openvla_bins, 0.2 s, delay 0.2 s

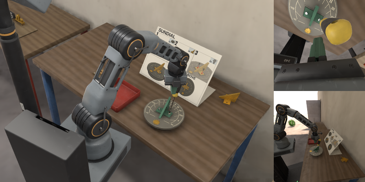R 169 -6 1392, -3 74 67, 100 -2 7, 0. Base. Camera 1982, 3 -74 -67

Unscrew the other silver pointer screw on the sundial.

129 127 129 131 61 68 0 128 128 128
